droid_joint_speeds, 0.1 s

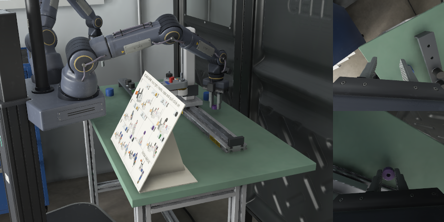R joints 19 69 14 51 -37 61 -9, 634 -319 38, 0 0 -100, 22 -98 0, 28. L joints 12 27 -12 107 -20 40 33, 411 364 139, 0 0 -100, 65 -76 0, 53. Torso joints 581. Base. Camera -591 -1605 664, 56 75 -34, 80 -60 -2

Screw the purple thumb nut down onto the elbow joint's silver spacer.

[0.06, -0.53, 0.09, 0.38, 0.12, 0.17, -0.14, 0.84, 0.00, 0.00, 0.00, 0.00, 0.00, 0.00, 0.00, 0.51, -0.001, 0.000, 0.000, 0.00]
